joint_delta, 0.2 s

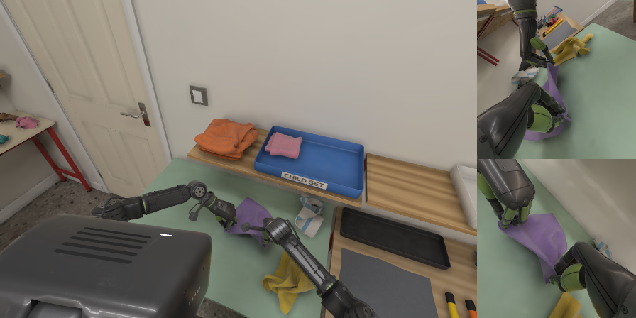R joints 48 28 -64 98 35 -73 46, 502 -62 82, -12 2 -99, 96 27 -11, 0, tips 14 37 125, 17 51 125, 4 47 125, -13 47 122, -28 49 109. L joints 57 36 -72 78 97 -53 -54, 508 106 64, 1 -6 -100, -16 98 -6, 0, tips 14 -38 125, 24 -50 126, 3 -51 125, -13 -47 122, -28 -49 109. Torso joints 449. Base. Camera 28 -136 923, 69 28 -67, 37 -93 0

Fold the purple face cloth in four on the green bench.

R495513505538493498509500t504524491i502486495m501495497r500500500l500501500 L500527505545495506532500t504476490i496513495m501506497r500500500 B500500500
